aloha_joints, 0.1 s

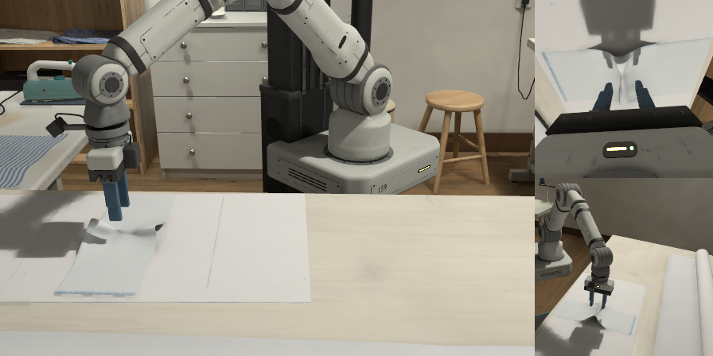R joints 90 40 79 0 62 -137, 65 -627 945, 1 0 -100, -73 69 0, 40. Torso joints 455. Camera 933 -1035 1428, -69 59 -43, 66 75 -2
[1.565, 0.691, 1.371, 0.008, 1.084, -2.384, 0.37, 0.455]

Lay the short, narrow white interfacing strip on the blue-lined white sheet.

[1.583, 0.619, 1.359, 0.007, 1.168, -2.401, 0.73, 0.455]
